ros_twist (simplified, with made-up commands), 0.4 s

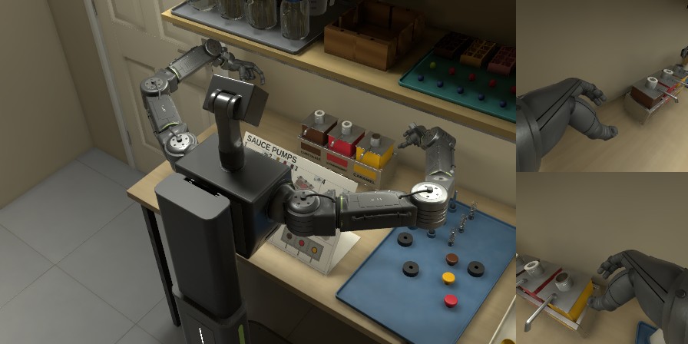R 624 -215 209, -7 70 -71, 99 10 0, 43, tips 13 12 104, 20 68 105, 5 67 105, -8 34 55, -18 33 50. L 580 358 243, -16 -62 -77, -97 26 0, 49, tips 13 -8 104, 20 -70 106, 5 -70 106, -8 -34 55, -18 -33 50. Base. Camera -767 -805 1391, 56 50 -66, 62 -78 -6

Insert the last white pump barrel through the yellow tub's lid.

right_twist: {linear: {x: -0.013, y: -0.147, z: -0.015}, angular: {x: 0.00, y: 0.01, z: -0.55}}
right_gripper: {position: 0.043}
right_thumb: {thumb_x: 0.000, thumb_y: 0.000, thumb_z: 0.000}
right_index: {index_x: 0.000, index_y: 0.000, index_z: 0.000}
right_middle: {middle_x: 0.000, middle_y: 0.000, middle_z: 0.000}
right_ring: {ring_x: 0.000, ring_y: 0.000, ring_z: 0.000}
right_little: {little_x: 0.000, little_y: 0.000, little_z: 0.000}
left_twist: {linear: {x: 0.000, y: -0.001, z: 0.000}, angular: {x: 0.00, y: 0.00, z: 0.00}}
left_gripper: {position: 0.049}
left_thumb: {thumb_x: 0.000, thumb_y: 0.000, thumb_z: 0.000}
left_index: {index_x: 0.000, index_y: 0.000, index_z: 0.000}
left_middle: {middle_x: 0.000, middle_y: 0.000, middle_z: 0.000}
left_ring: {ring_x: 0.000, ring_y: 0.000, ring_z: 0.000}
left_little: {little_x: 0.000, little_y: 0.000, little_z: 0.000}
cmd_vel: {linear: {x: 0.000, y: 0.000}, angular: {z: 0.000}}
